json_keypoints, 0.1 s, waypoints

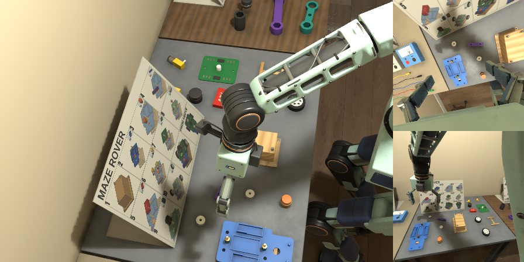R 387 379 214, 4 13 -99, 12 -99 -12, 138. Base. Camera 218 757 1140, 28 -44 -85, -90 -42 -8
{"arm": {"points": [383.2, 363.4, 333.3, 378.0, 456.6, 224.1, 396.9, 300.9, 204.6]}, "base": [0.0, 0.0, 0.000]}

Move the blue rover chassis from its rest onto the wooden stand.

{"arm": {"points": [353.1, 397.7, 332.0, 343.9, 487.2, 220.0, 366.0, 331.5, 205.1]}}
